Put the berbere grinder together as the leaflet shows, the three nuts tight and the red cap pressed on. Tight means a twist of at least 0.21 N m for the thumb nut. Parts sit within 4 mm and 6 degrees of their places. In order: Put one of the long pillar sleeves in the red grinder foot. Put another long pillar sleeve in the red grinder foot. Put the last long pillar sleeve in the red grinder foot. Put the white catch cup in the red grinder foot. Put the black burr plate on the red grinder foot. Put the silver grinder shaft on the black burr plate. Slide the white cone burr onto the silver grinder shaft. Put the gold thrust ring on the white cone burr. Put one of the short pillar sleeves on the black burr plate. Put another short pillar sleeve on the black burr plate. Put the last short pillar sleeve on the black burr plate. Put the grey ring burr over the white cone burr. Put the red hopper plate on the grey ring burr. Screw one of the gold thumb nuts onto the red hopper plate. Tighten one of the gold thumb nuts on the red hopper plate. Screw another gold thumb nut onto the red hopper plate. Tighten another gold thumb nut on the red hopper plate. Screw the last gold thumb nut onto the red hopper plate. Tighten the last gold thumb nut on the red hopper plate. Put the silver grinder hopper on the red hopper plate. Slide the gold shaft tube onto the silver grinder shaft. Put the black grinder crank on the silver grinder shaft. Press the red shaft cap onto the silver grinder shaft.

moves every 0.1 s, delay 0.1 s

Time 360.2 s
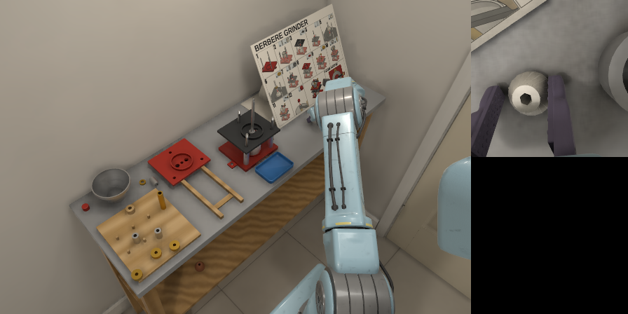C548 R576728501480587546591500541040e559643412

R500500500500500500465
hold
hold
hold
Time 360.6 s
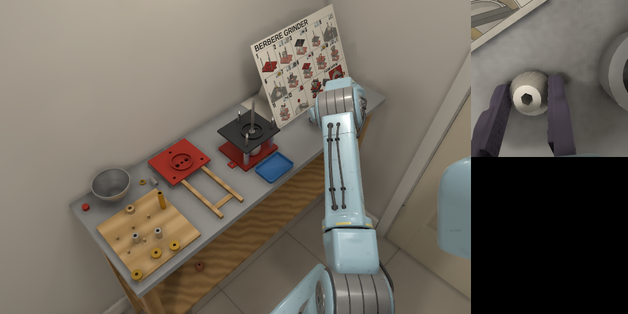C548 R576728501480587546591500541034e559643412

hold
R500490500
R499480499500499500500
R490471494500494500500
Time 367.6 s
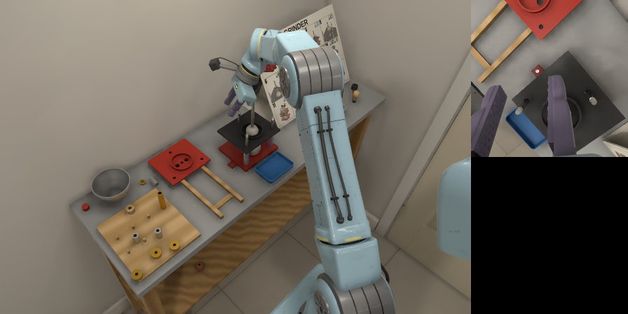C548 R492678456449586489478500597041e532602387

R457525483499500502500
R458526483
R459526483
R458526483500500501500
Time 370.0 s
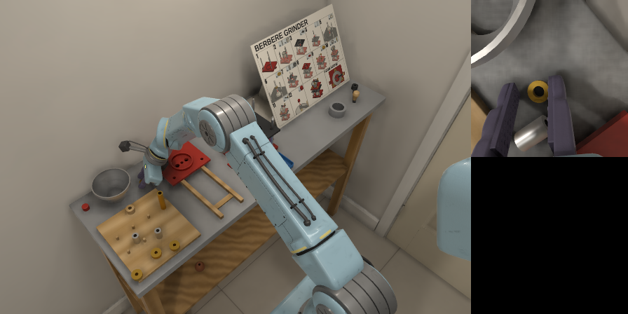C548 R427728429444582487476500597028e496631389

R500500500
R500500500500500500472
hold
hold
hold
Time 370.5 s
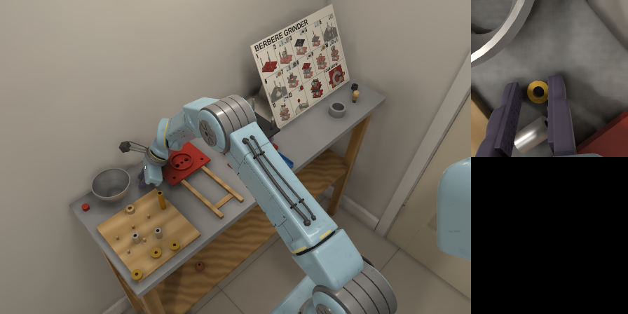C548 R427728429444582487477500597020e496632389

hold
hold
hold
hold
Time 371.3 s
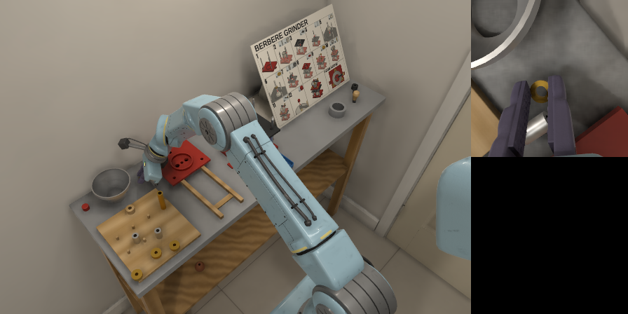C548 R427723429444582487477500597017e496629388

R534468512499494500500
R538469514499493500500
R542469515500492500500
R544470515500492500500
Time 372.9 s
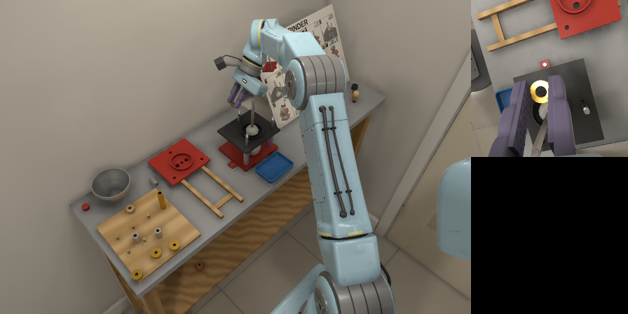C548 R499672455455582464437500578017e539611396

R525496509500496500500
R512506505500498500500
R504507502
hold
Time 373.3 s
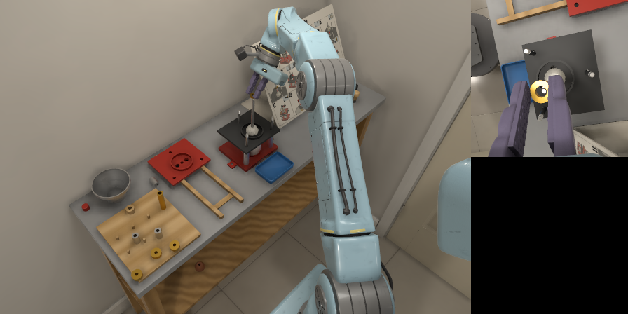C548 R510670459458582461432500573017e544615399

hold
hold
R499502500
R499503500
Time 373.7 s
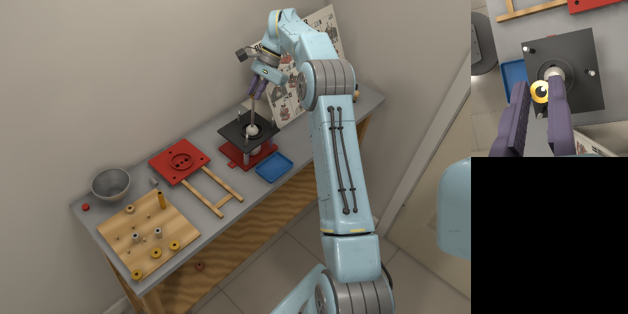C548 R511670460458582461432500573017e544616400

R500504500
R500505500
R500505500
R500505500
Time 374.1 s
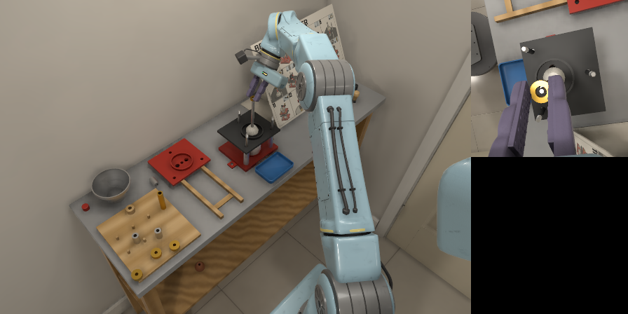C548 R510672459458582461432500573017e544616400

R500505500
R500504500
R500503500
R500503500
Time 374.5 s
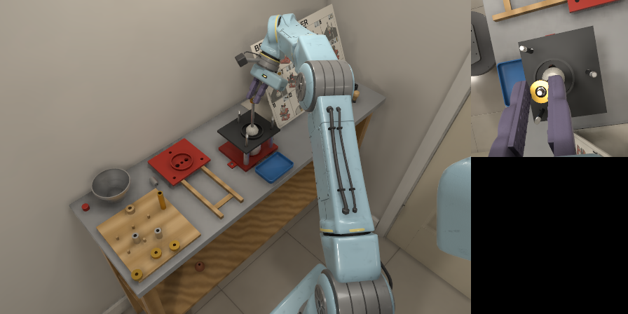C548 R510674459458582461432500573017e544616400

hold
hold
hold
R500510500
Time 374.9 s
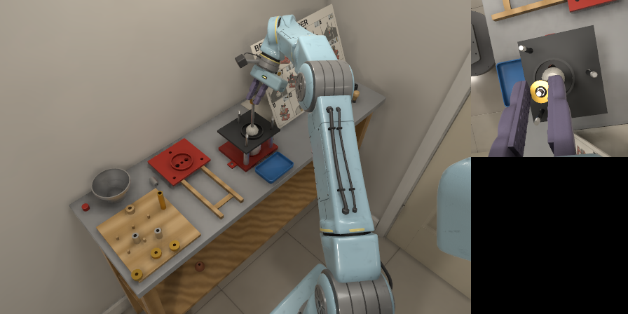C548 R510675459458582461432500573017e544617400

R500521500
R500532500
R500537500
R500538500
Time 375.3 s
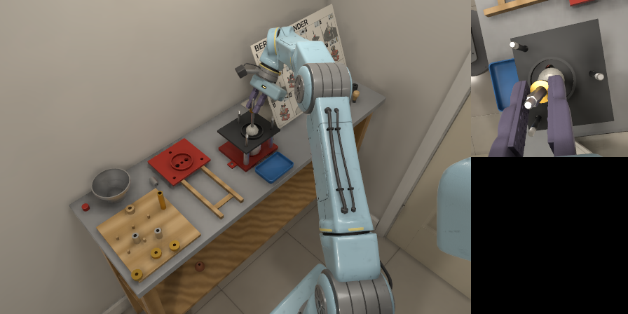C548 R510685459458582461432500573017e544619402

R500531500
R500522500
R500515500500500500515
R500507500500500500509
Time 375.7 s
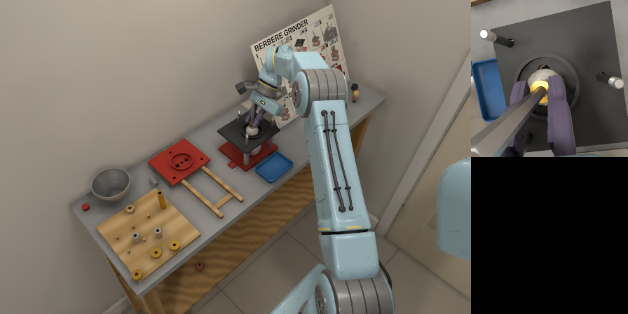C548 R510698459458582461432500573017e543624404

hold
hold
hold
hold
R499492501
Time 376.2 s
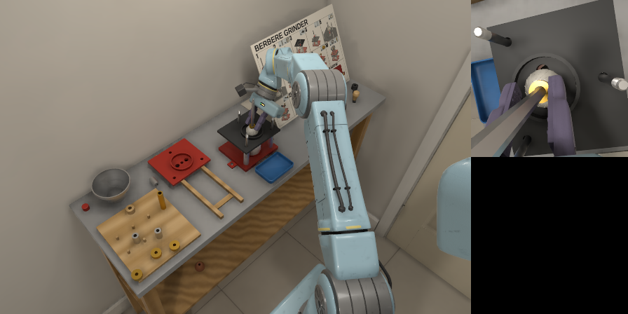C548 R510699459458582461432500573026e543625405

R499483502
R499472501
R500464500
R500457500
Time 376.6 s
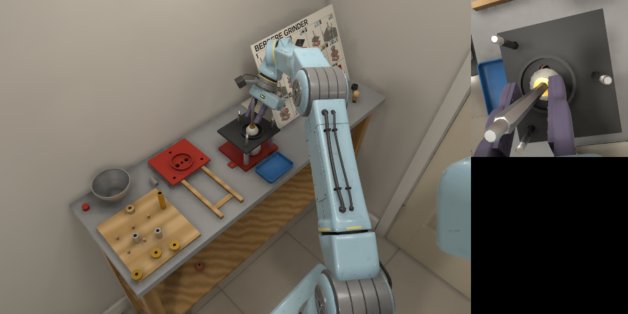C548 R510690460458582461432500573026e543623404

R499456499500499500500
R493464496501496499500
R486478492502492498500
R478496489503487497500
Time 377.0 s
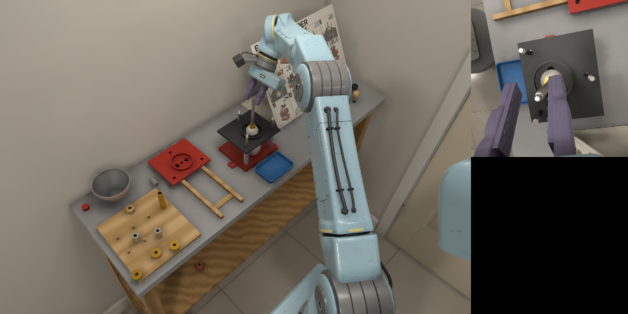C548 R507672458461583460427500569026e541616399

R474509487504484496500e483499497
R472515486504483496500
R472516485505483497500
R471518485505483497500
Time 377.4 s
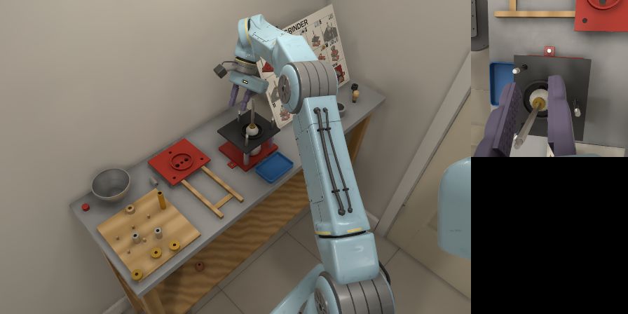C548 R497677453475587457414500551026e535616398

R472517486505483498497
R472518487506484498500
R471518486506483498500
R471518485506483498500
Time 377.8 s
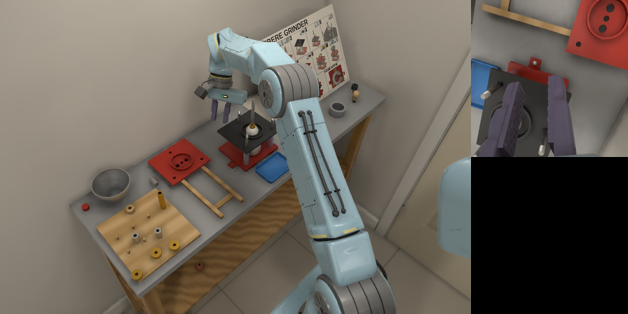C548 R484684446488591460404500528023e525616396

R471519486506483499500
R470519486506483499500
R471519487506484500500
R471519487506484500500
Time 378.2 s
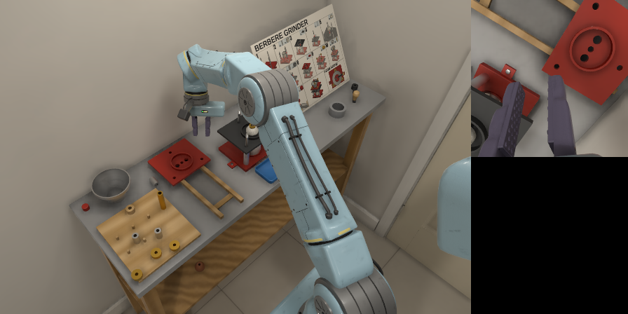C548 R471693440499594467400500501023e515618393

R471520486506483500500
R470521486506483501500
R471520487506484502500
R470520487506483502500
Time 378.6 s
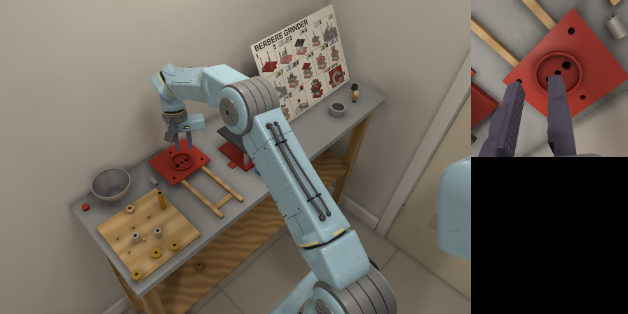C548 R459702434505597476403500476023e506620390

R469521487506483502500
R471522487506484502500
R471522487506484502500
R473521488505485503500
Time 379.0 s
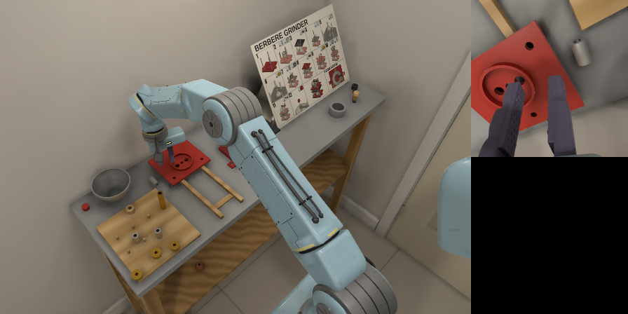C548 R446711428508599486412500452023e498625386

R476520490504487503500
R484516493502491502500
R489513496502494501500
R495507498
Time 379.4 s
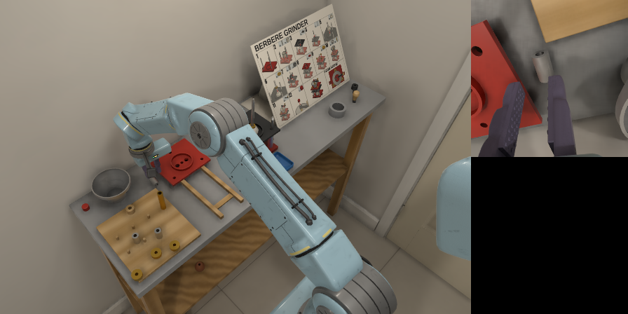C548 R437719424506599492422500438023e491630384

hold
hold
hold
R501505500499500500500
R502511500498500499500
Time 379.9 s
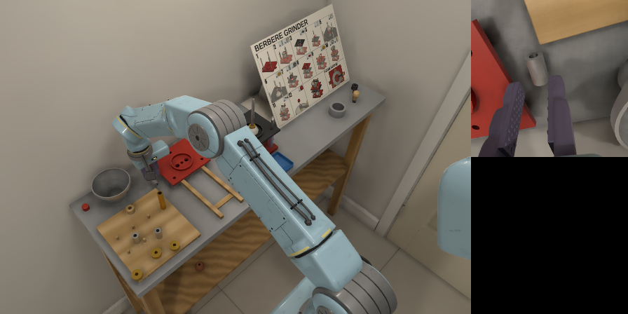C548 R436720424506600493423500437023e490631384

R501515501
R500516500
R501514500
R501509501
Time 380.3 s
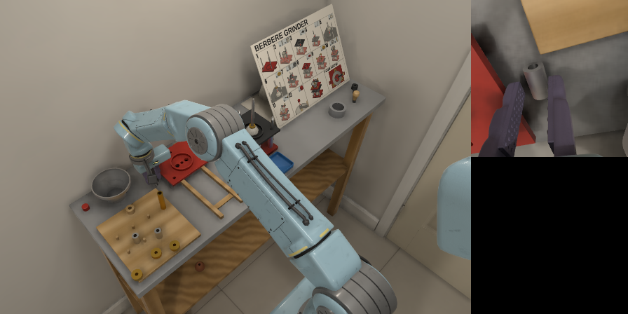C548 R436726424507599491423500437023e489635385

R501504501
hold
hold
R500500500500500500477
hold
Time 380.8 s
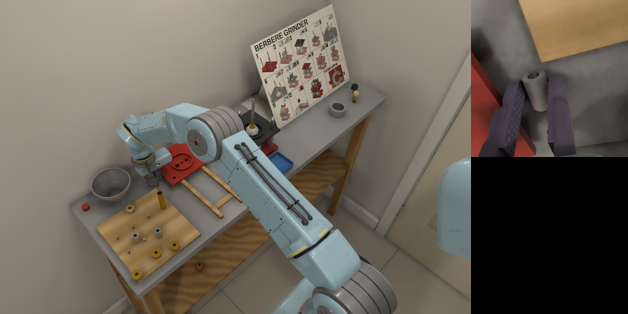C548 R437729424507599491423500437023e489636386

hold
hold
hold
hold
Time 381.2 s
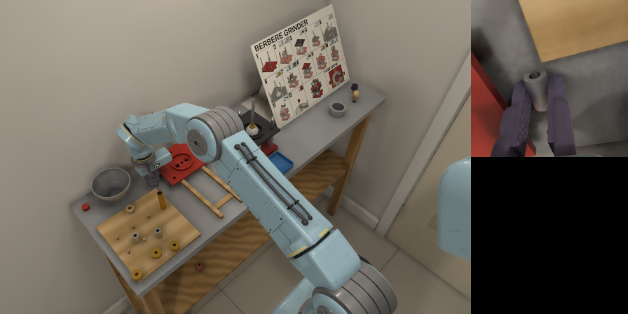C548 R437729424507599491423500437016e489636386

hold
hold
R500492500
R502483499500499500500
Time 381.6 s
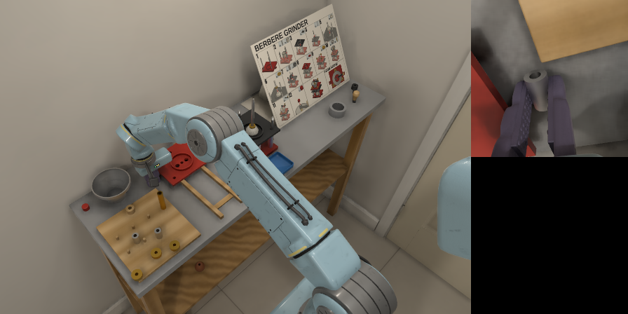C548 R437728424507599491423500437015e489636386

R510480496500495500500e512479499
R519483492500490500500e518474501
R526489489500486500500
R529493489500484500500
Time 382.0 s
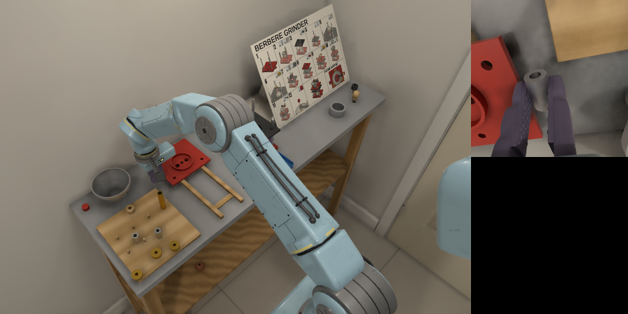C548 R442721422507599492430500429015e494628385

R528496491499483500500
R527498493499483499500
R525499494500483499500
R523499496500483499500
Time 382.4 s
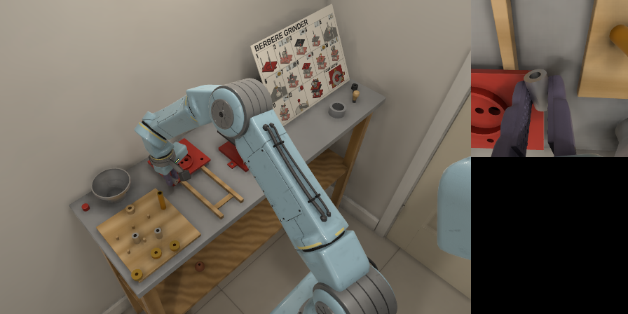C548 R455719418510599494450499413015e502619386

R522500499500483500500
R521501500500483500500
R518500501500483499500
R517501503500483499500
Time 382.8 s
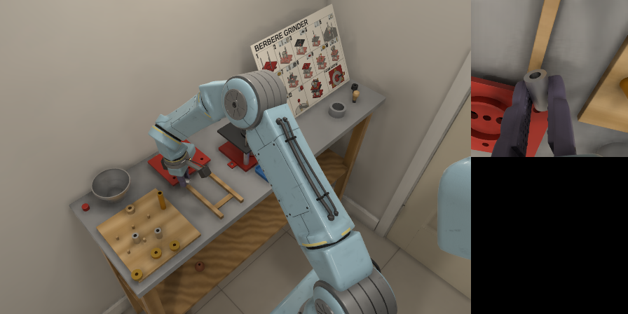C548 R464719418511599497475500403015e508614386

R516503506500483500500
R515503507500483500500
R512504509500482500500
R511505510500483499500
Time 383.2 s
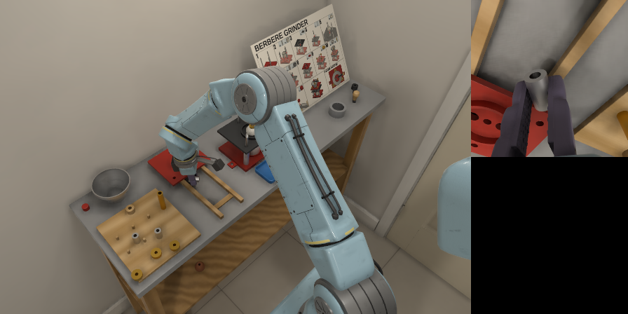C548 R471721421512599500504500400015e514613389

R508507511500485499500
R505508511501488500500
R503511508500492500500
R501512504500496500500
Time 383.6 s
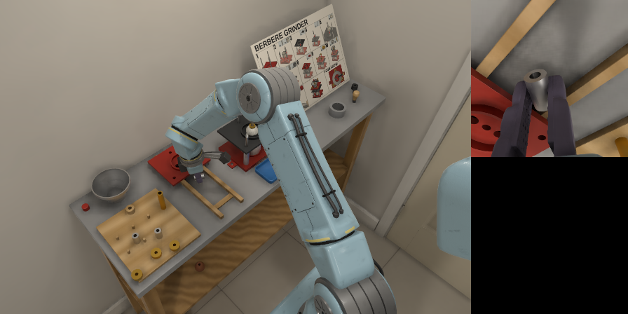C548 R474724425512599503522500402015e515615391

R500509501
hold
hold
hold
R500504500
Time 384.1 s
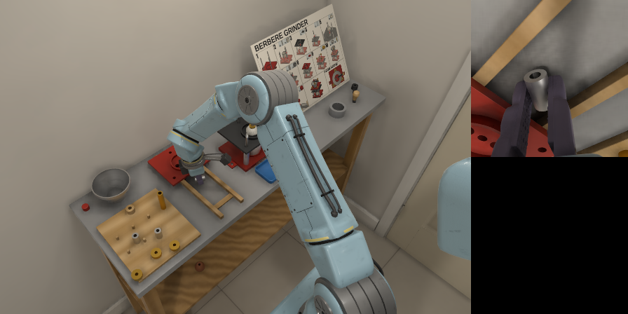C548 R474727425512599503524500403015e515617392

R499507500500500501515
R499505500500500501508
hold
hold
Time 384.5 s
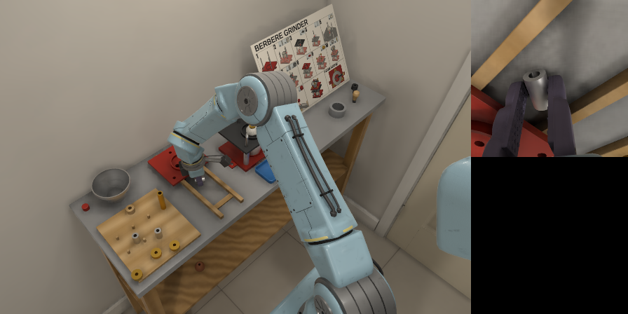C548 R474729425512599503524500403023e515618393

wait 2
R500499499499500502500
R501497498499500505503
R501497499498500509500
R501498500497500512500
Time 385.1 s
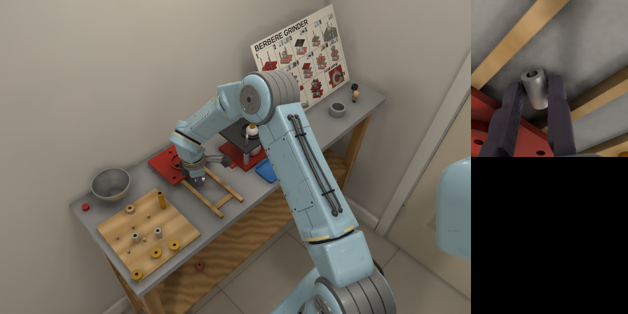C548 R474728425508600502524500403024e517617393

R501500500496500514500
R501500500496500516500
R501500500496500517500
R501499500496500518500
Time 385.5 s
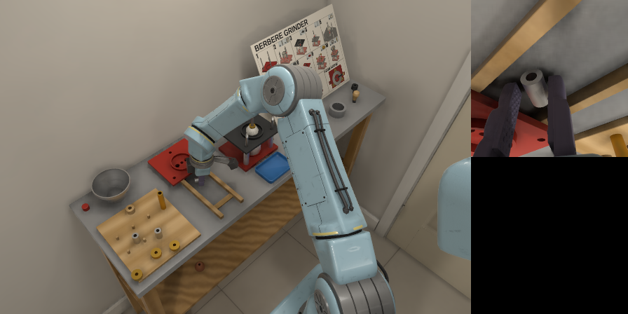C548 R474728425488599497524500403026e529618398

R501499500496500518500
R501499501496500517500
R501499501496500515500
R500499500497500512500
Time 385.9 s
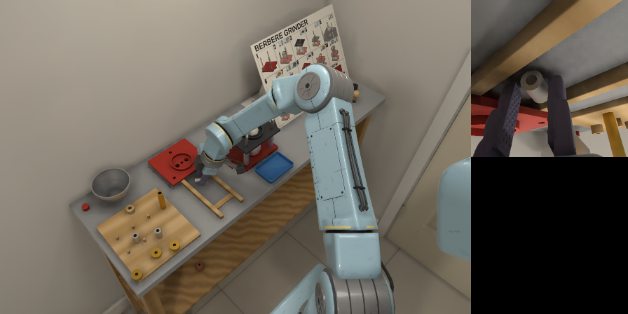C548 R474727425463592491524500403026e547624405

R500502501498500508500
R500504502498500504500
hold
hold
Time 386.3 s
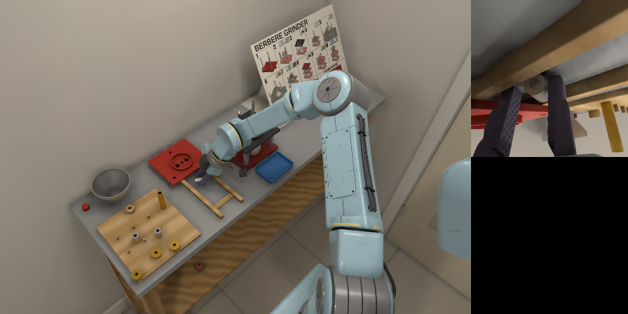C548 R474728425452587488524500403026e557631408

hold
R500500500500500500473
hold
hold
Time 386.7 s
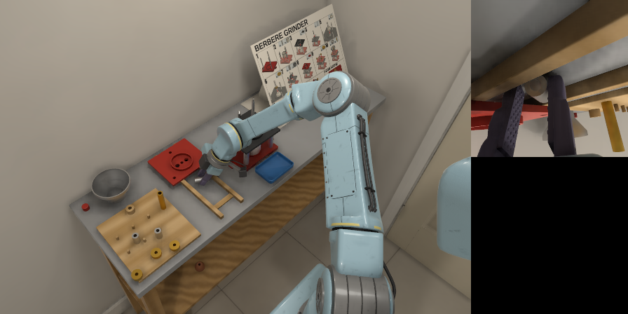C548 R474728425451586487524499403019e557631408

hold
hold
hold
hold
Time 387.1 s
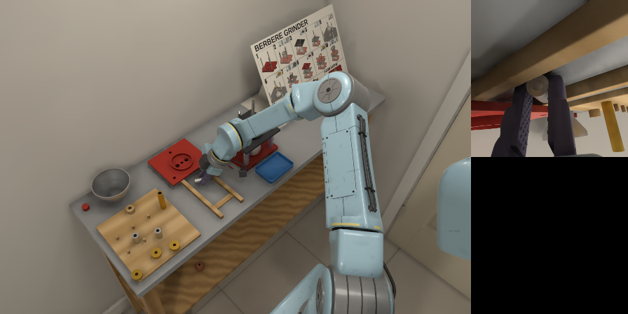C548 R474728425451586487524499403015e557631408

hold
R500491500
R500482501501500499500
R504476502502501495500
R508475504502502490500
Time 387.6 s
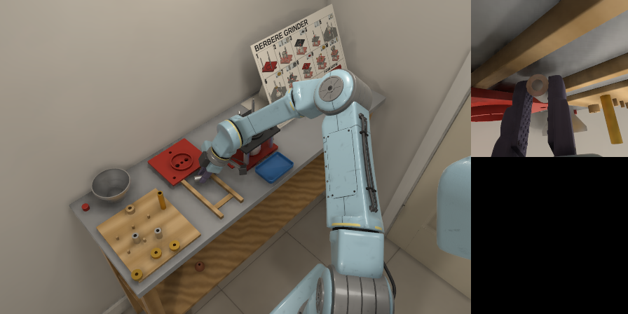C548 R475724426452587488524500403015e557628407

R512477505503502485500
R513480507503503483500e476470482
R513481507503503482500
R514482507503503482500
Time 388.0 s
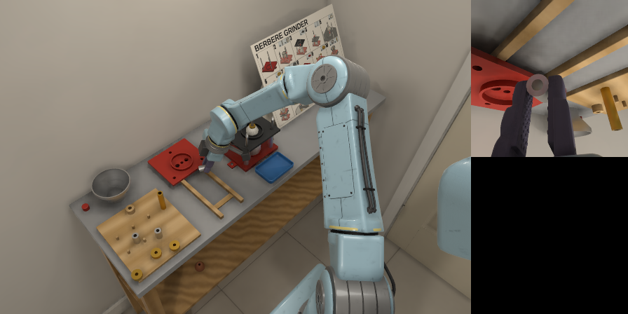C548 R479714428469595493520499402015e549614399

R514482507503503482500
R514482507503503482500
R514483507503503482500
R515483507503503481500
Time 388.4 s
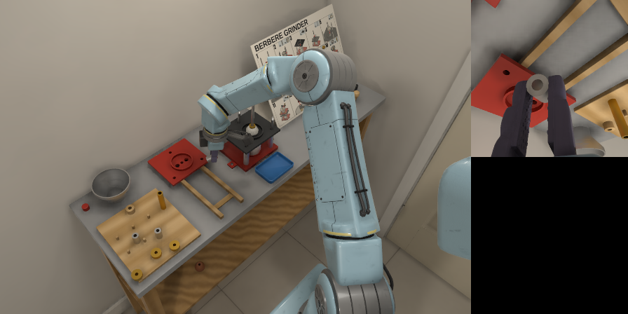C548 R485706431495600498516499401015e539605392

R514483507502503481500
R514483506502503481500
R514484506502502481500
R515485506501502481500
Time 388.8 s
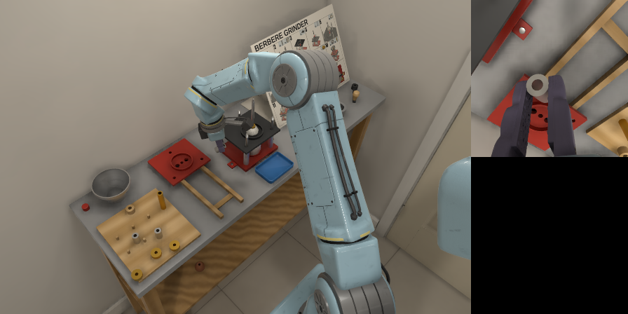C548 R491698434522597502511499401015e529602386

R514485507501503482500
R514485506501503482500
R514486506501503481500
R514487506501503481500
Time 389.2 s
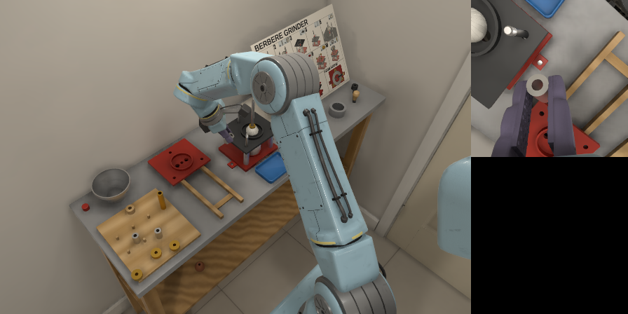C548 R498691436547588502506499400015e520603384

R513488506500503482500
R513488506500503482500
R513490506500503481500
R512492505500502482500
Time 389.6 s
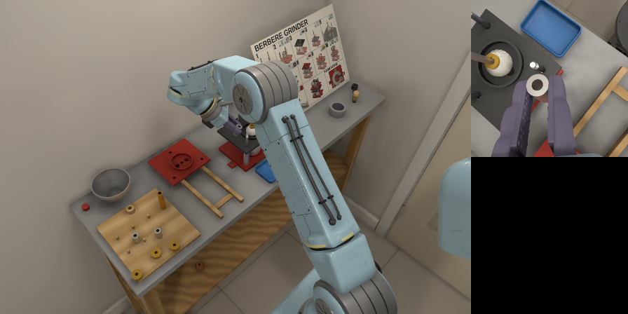C548 R504685439570572500501499400015e511608383

R511497505500502484500
R509502504499502486500
R506509503499502491500
R503514501500501496500
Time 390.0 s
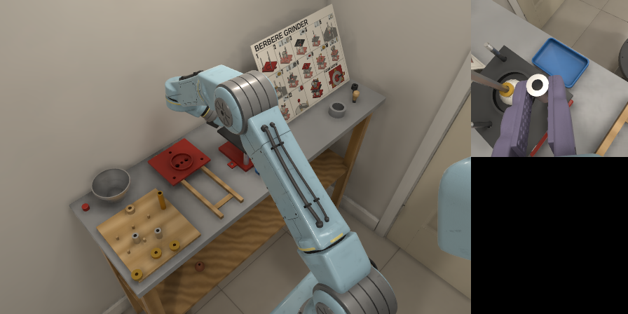C548 R509684441585553497497499400015e504615384

R502510500
hold
hold
hold
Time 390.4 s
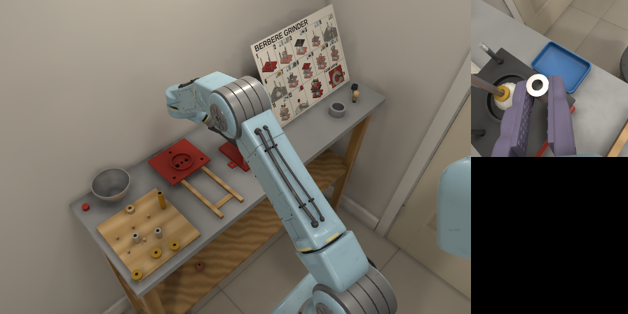C548 R509688442587550496497499400015e502618385

R501502501
R501503501
R500504501
R500504500
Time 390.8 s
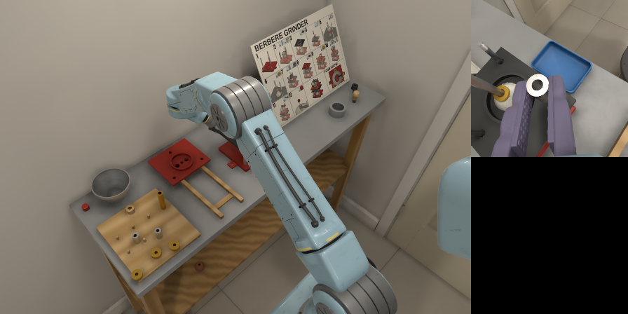C548 R510688442587550496497499400015e502618386

R500503500e504501503
R500503500
R500502500
hold
